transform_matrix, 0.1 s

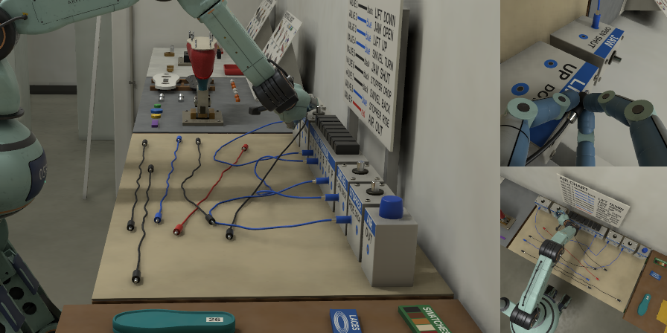R 666 272 903, 36 86 -37, 31 27 91, 8, tips 0 -14 146, 7 4 144, -10 9 146. Base. Camera 401 -1763 1344, 7 96 -28, 100 -6 2
matrix: -0.880 0.310 0.360 0.666 0.444 0.265 0.856 0.272 0.170 0.913 -0.371 0.903; gripper: 0.008; thumb: 0.000 -0.014 0.146; index: 0.007 0.004 0.144; middle: -0.010 0.009 0.146
base: 0.000 0.000 0.000

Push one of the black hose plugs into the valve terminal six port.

matrix: -0.880 0.310 0.361 0.668 0.445 0.265 0.856 0.272 0.170 0.913 -0.371 0.900; gripper: 0.005; thumb: 0.000 -0.011 0.145; index: 0.008 0.004 0.145; middle: -0.008 0.006 0.145
